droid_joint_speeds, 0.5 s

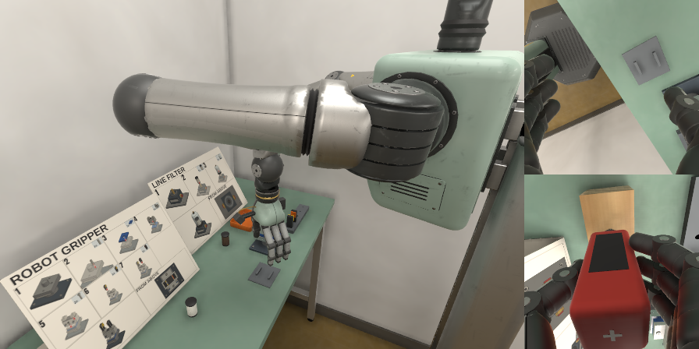R joints 88 15 -129 36 -61 30 -73, 698 -287 168, 0 1 -100, -97 -24 -1, 37, tips 0 -28 144, 23 24 146, 0 27 146, -23 23 146. L joints 95 30 -115 128 -69 -11 -14, 364 126 204, 0 0 -100, 94 -34 0, 99, tips 0 59 145, 23 -58 147, 0 -58 147, -23 -58 147. Torso joints 941. Base. Camera -38 609 714, 59 -68 -43, -76 -66 0

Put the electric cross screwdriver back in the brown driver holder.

[0.00, 0.00, 0.00, -0.01, 0.00, 0.00, 0.00, 0.57, 0.000, -0.033, 0.004, 0.000, 0.030, 0.002, 0.000, 0.025, 0.002, 0.000, 0.033, 0.002, 0.00, 0.00, 0.00, 0.00, 0.00, 0.00, 0.00, 0.21, 0.000, 0.000, 0.000, 0.000, 0.000, 0.000, 0.000, 0.000, 0.000, 0.000, 0.000, 0.000, 0.000, 0.000, 0.000, 0.000]
